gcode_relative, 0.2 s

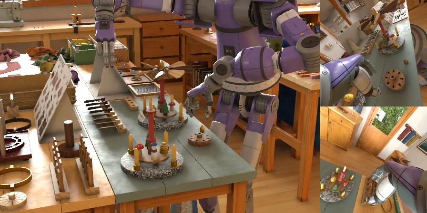R 584 -126 357, 1 1 -100, 71 70 1, 49, tips 15 15 124, 24 79 125, 7 79 125, -10 40 66. L 321 58 135, 0 0 -100, -17 99 0, 44, tips 15 -17 124, 23 -76 126, 7 -76 125, -10 -41 66. Base. Camera 1581 1000 701, -70 -63 -32, -67 75 -2

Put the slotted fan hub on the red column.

T1 G91 G1 X8.3 Y-52.7 Z3.6 A-0.1 B0.4 C-0.2 S48.5
T2 G91 G1 X-19.7 Y-19.0 Z-35.0 A-0.1 B0.1 C-2.6 S43.8
